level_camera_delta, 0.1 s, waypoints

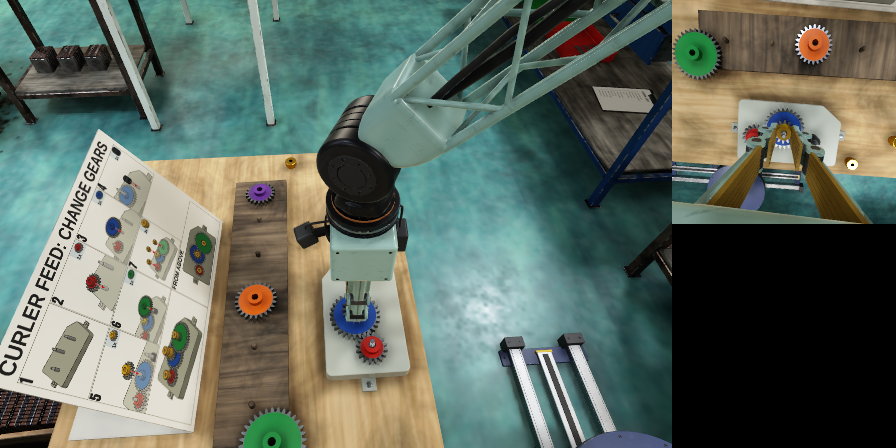R 30 640 338, 0 100 0, 0 0 100, 26. Base. Camera 719, 0 78 62, 100 1 0

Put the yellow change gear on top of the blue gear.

R500500500500501500516
